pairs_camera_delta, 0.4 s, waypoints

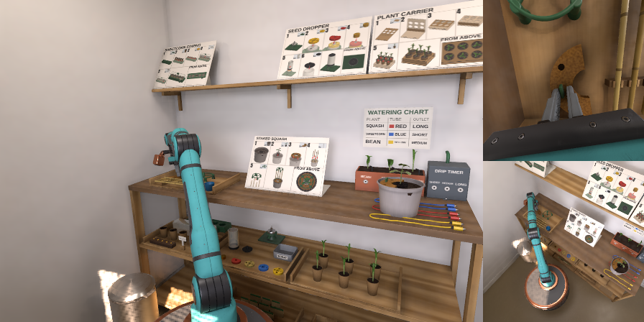R -388 81 1887, 17 97 17, -33 22 -92, 14. Base. Camera 501, -5 -98 -22

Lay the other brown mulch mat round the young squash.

position x=-1 y=-1 z=+2 grip=+3 | base forward=+0 left=+0 turn_left=+0.0
